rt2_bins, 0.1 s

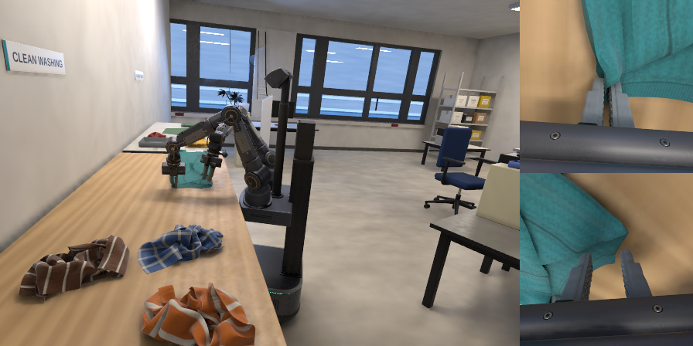R 332 202 848, 15 25 -96, -89 46 -2, 30. L 482 270 816, 7 -20 -98, -94 -35 0, 5. Base. Camera -126 1613 1318, 12 -95 -28, -99 -14 7

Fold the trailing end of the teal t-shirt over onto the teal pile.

0 127 127 128 125 128 140 181 128 128 128 128 128 128 239 128 128 128
